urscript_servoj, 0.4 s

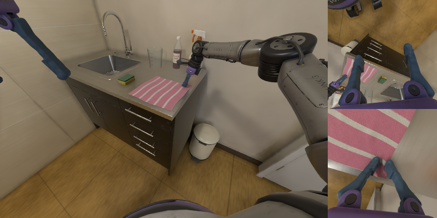R joints 105 29 -122 48 -53 69 -42, 687 -303 927, 16 21 -96, 79 -61 0, 15. L joints 141 39 -103 103 -47 101 -116, 373 179 1174, 0 0 -100, 0 100 0, 100. Torso joints 167. Camera 121 -21 1264, 72 -19 -66, -25 -97 0
servoj([1.8273, 0.4998, -2.1311, 0.8341, -0.9283, 1.2129, -0.7267]) # right
rq_move(216) # right
servoj([2.4666, 0.6776, -1.8050, 1.8003, -0.8251, 1.7549, -2.0317]) # left
rq_move(0) # left
set_torso([0.167])

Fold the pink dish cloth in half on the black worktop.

servoj([1.8381, 0.5120, -2.1400, 0.8876, -0.9421, 1.1936, -0.6938]) # right
rq_move(252) # right
servoj([2.4657, 0.6758, -1.8052, 1.7975, -0.8253, 1.7555, -2.0326]) # left
